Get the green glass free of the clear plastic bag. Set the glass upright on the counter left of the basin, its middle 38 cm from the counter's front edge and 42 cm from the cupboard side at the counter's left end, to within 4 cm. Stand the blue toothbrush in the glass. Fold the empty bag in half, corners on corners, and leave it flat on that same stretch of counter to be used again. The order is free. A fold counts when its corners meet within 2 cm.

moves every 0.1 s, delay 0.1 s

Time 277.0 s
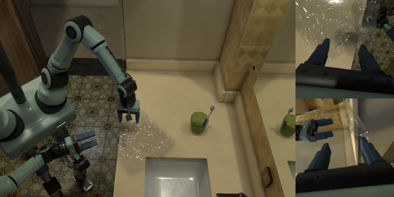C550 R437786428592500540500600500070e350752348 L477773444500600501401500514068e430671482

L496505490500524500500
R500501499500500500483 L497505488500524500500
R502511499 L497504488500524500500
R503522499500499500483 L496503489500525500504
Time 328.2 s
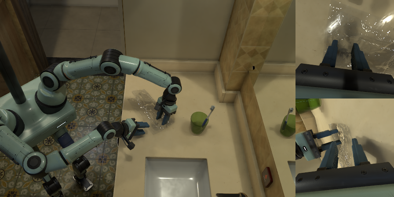C550 R497784440571556544453583471034e390757378 L516794458479596483437500578034e460706472

hold
hold
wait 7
R503503505500502501496
R507505510500504501493
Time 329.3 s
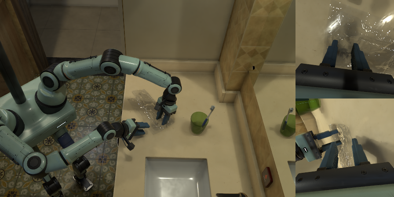C550 R497784440571556543453583471034e390757378 L516794458479596483437500578034e460706472

R508507514500506500500
R509507515500506500497
R508507514500506500500
R508506514500505500500
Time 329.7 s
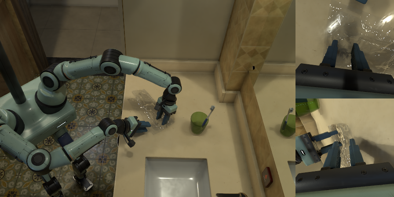C550 R500787446574556538450583474024e394758383 L516794458479596483437500578034e460706472

R505505509
R503502505500502500500
hold
hold
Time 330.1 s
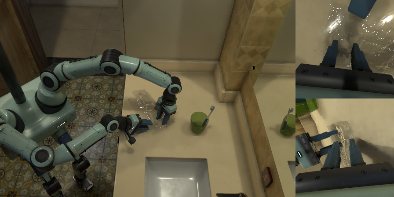C550 R501788448575556536450583476024e395758386 L516794458479596483437500578034e460706472

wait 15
R501501500
R502501500500500500493
hold
R501500500500500500493
